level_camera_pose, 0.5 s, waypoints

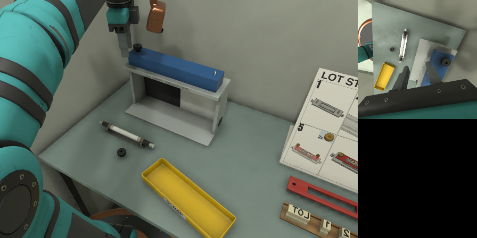R -144 344 646, 1 100 0, 1 0 100, 42. Camera 627, 1 69 72, 100 -2 0
R464586412501600500501500600042

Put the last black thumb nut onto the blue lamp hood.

R459589387501600501441500581042
